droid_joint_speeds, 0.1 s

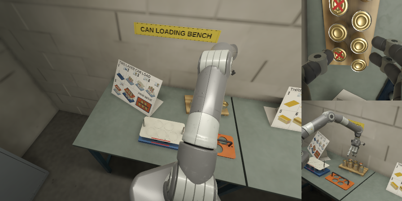R joints 32 58 -21 61 -1 76 126, 583 -479 209, 0 0 -100, -94 34 0, 63, tips 0 -44 176, 30 42 178, 0 42 178, -30 121 160. Torso joints 912. Base. Camera 14 136 927, 62 -18 -76, -28 -96 0

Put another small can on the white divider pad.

[-0.10, -0.10, 0.01, 0.25, 0.05, -0.18, 0.02, 0.58, 0.000, 0.000, 0.000, 0.000, 0.000, 0.000, 0.000, 0.000, 0.000, 0.000, 0.000, 0.000, 0.000, 0.000, 0.000, 0.00]
